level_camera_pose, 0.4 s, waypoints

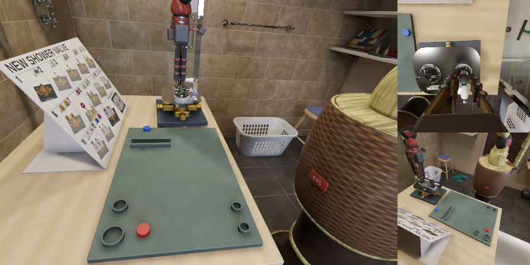R -62 218 822, 0 100 0, -20 0 98, 24. Camera 372, 4 51 86, 100 -8 0
R484554455500600500480500598024

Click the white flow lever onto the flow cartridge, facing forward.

R484556455500600500481500598015
